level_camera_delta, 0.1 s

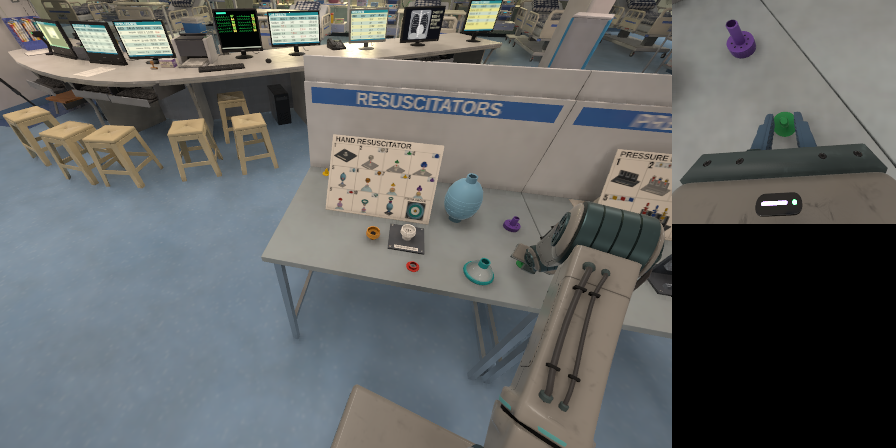R 639 703 554, 41 74 53, 78 1 -62, 28. Base. Camera 735, 0 69 72, 100 0 0

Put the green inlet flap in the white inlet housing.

R499500500500500500472 B500500500
